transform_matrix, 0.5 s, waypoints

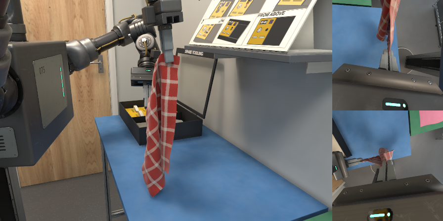R 441 -110 384, 12 0 -99, 24 -97 3, 2. L 398 39 226, -3 -61 -79, -100 0 3, 2. Base. Camera 373 -690 434, 10 95 -30, 99 -11 1
right matrix: 0.963 0.241 0.122 0.441 0.243 -0.970 -0.003 -0.110 0.117 0.033 -0.993 0.384; gripper: 0.002
left matrix: 0.016 -0.999 -0.029 0.398 -0.792 0.005 -0.610 0.039 0.610 0.033 -0.792 0.226; gripper: 0.002
base: 0.000 0.000 0.000

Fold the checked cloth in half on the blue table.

right matrix: 0.883 -0.463 0.074 0.426 -0.464 -0.886 -0.007 -0.142 0.069 -0.028 -0.997 0.364; gripper: 0.000
left matrix: 0.110 -0.994 -0.003 0.370 -0.912 -0.100 -0.398 0.058 0.395 0.047 -0.918 0.264; gripper: 0.000
base: 0.000 0.000 -0.001
